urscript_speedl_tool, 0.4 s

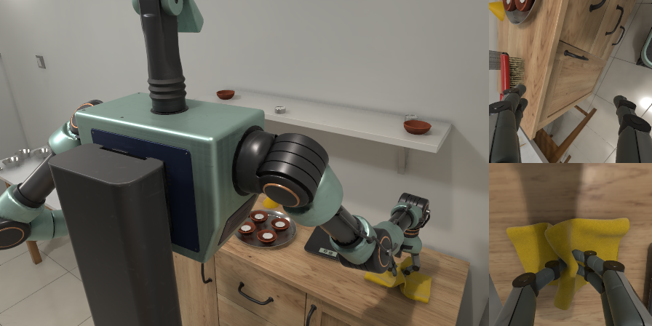R 467 791 866, 0 100 0, -81 0 59, 5, tips 0 -13 146, 12 9 146, -12 9 147. L -290 772 1020, 30 81 51, -25 58 -78, 126, tips 0 75 146, 12 -74 146, -12 -74 146. Base. Camera 834, -1 43 91, 100 2 0

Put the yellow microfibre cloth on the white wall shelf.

speedl(in_tool([0.012, 0.000, -0.095, 0.00, -0.02, 0.00]), a=5) # right
rq_move(255) # right
set_thumb([0.000, 0.004, -0.002]) # right
set_index([0.000, -0.003, -0.001]) # right
set_middle([0.000, 0.000, 0.000]) # right
speedl(in_tool([0.000, 0.000, 0.000, 0.00, 0.00, 0.00]), a=5) # left
rq_move(0) # left
set_thumb([0.000, 0.000, 0.000]) # left
set_index([0.000, 0.000, 0.000]) # left
set_middle([0.000, 0.000, 0.000]) # left
set_base([0.000, 0.000, 0.000])
